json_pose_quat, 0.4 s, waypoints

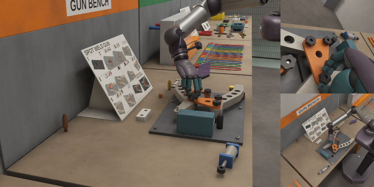R 387 260 85, 0 0 -100, -70 71 0, 26, tips 15 25 125, 24 67 125, 6 67 125, -10 41 66, -21 39 60. Base. Camera 191 1428 487, 31 -90 -32, -95 -32 -1
{"arm": {"position": [0.387, 0.260, 0.085], "rotation": [0.003, 0.378, -0.926, 0.000], "gripper": 0.026, "thumb": [0.015, 0.025, 0.125], "index": [0.024, 0.067, 0.125], "middle": [0.006, 0.067, 0.125], "ring": [-0.010, 0.041, 0.066], "little": [-0.021, 0.039, 0.060]}, "base": [0.000, 0.000, 0.000]}

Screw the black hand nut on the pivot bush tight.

{"arm": {"position": [0.386, 0.260, 0.085], "gripper": 0.007, "thumb": [0.017, 0.052, 0.116], "index": [0.022, 0.053, 0.122], "middle": [0.005, 0.054, 0.121], "ring": [-0.010, 0.041, 0.063], "little": [-0.021, 0.039, 0.057]}}
